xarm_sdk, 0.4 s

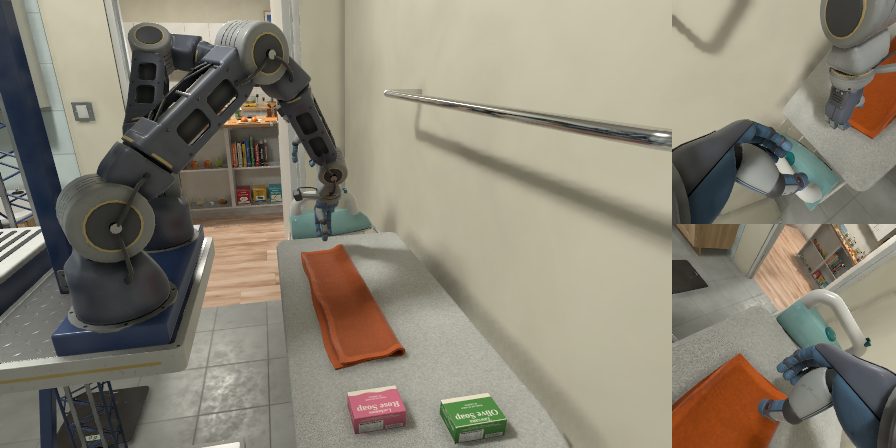R 585 220 944, 1 -18 -98, -3 98 -18, 40, tips 12 13 104, 18 66 105, 3 66 105, -11 66 102. L 554 343 1122, -26 0 -97, -97 0 26, 33, tips 12 -16 104, 18 -62 106, 3 -63 105, -10 -63 102. Camera 449 -755 1355, 16 92 -36, 98 -18 -1
right.set_servo_cartesian([584.9, 220.2, 944.4, -169.8, 0.3, -178.4])
right.set_gripper_position(422)
right.move_thumb(12.2, 13.2, 104.4)
right.move_index(18.1, 65.9, 105.2)
right.move_middle(2.9, 65.7, 105.0)
right.move_ring(-10.5, 66.1, 102.0)
left.set_servo_cartesian([553.7, 342.6, 1122.4, 164.9, -0.2, -89.9])
left.set_gripper_position(353)
left.move_thumb(12.4, -16.3, 104.5)
left.move_index(17.6, -62.2, 105.6)
left.move_middle(3.3, -62.6, 105.2)
left.move_ring(-10.4, -62.9, 102.3)

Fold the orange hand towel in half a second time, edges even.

right.set_servo_cartesian([583.0, 222.4, 915.7, -169.8, 0.3, -178.4])
right.set_gripper_position(426)
right.move_thumb(12.4, 13.5, 104.4)
right.move_index(18.0, 66.0, 105.3)
right.move_middle(3.0, 65.8, 105.0)
right.move_ring(-10.5, 65.7, 102.0)
left.set_servo_cartesian([553.7, 342.5, 1122.4, 164.9, -0.2, -89.9])
left.move_thumb(12.5, -15.7, 104.4)
left.move_index(17.5, -62.4, 105.6)
left.move_middle(3.3, -62.3, 105.0)
left.move_ring(-10.4, -62.7, 102.2)
